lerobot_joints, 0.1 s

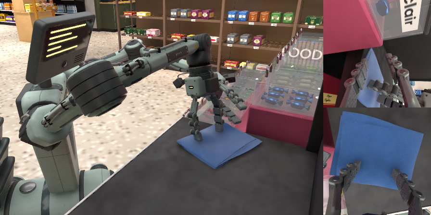R joints 143 47 -126 99 110 -97 105, 528 -306 974, 10 -24 -97, -91 -42 1, 78. L joints 108 9 -104 73 -15 22 31, 635 -266 1003, 18 -94 -28, 5 -28 96, 44. Torso joints 232. Camera 243 -920 1350, 21 89 -41, 97 -24 -1
{"right_j1.pos": 143.0, "right_j2.pos": 46.6, "right_j3.pos": -125.6, "right_j4.pos": 98.6, "right_j5.pos": 109.7, "right_j6.pos": -97.2, "right_j7.pos": 105.1, "right_grip.pos": 67, "left_j1.pos": 107.8, "left_j2.pos": 9.4, "left_j3.pos": -103.5, "left_j4.pos": 73.3, "left_j5.pos": -14.8, "left_j6.pos": 21.5, "left_j7.pos": 31.0, "left_grip.pos": 38, "t1.pos": 232.3}

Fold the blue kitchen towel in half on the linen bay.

{"right_j1.pos": 143.3, "right_j2.pos": 47.5, "right_j3.pos": -124.3, "right_j4.pos": 101.6, "right_j5.pos": 109.9, "right_j6.pos": -95.9, "right_j7.pos": 104.2, "right_grip.pos": 67, "left_j1.pos": 113.2, "left_j2.pos": 15.7, "left_j3.pos": -109.2, "left_j4.pos": 84.2, "left_j5.pos": -14.6, "left_j6.pos": 11.7, "left_j7.pos": 36.0, "left_grip.pos": 38, "t1.pos": 231.9}
